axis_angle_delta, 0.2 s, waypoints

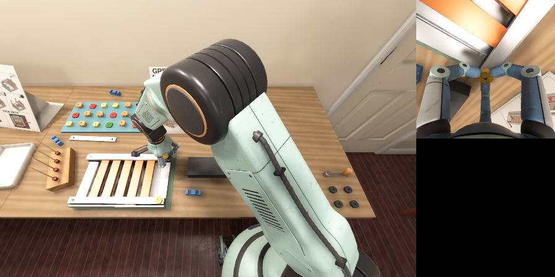R 362 389 43, 0 0 -100, 100 2 0, 21, tips 0 -18 131, 16 9 131, -16 9 131. Base. Head 0 57. Camera 38 211 696, 54 0 -84, 0 -100 0

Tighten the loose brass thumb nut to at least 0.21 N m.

position: -0.1 0.0 0.4; rotation: 0.99 0.16 0.05 0.2; gripper: 0.6; thumb: 0.0 1.7 -1.3; index: -2.2 -1.2 -2.1; middle: 2.3 -1.3 -2.1
base: 0.0 0.0 0.0
